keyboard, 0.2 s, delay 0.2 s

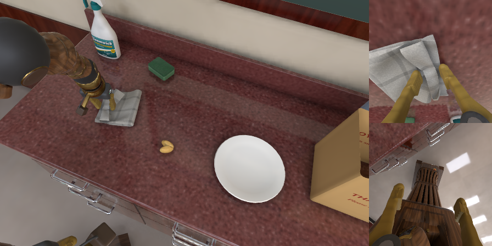R -148 431 -22, 0 100 -1, 39 -1 -92, 100. L -246 672 490, 2 98 18, -100 0 8, 36. Camera 1574, 5 85 53, 100 -6 0

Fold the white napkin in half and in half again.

L> a17 r8 w1
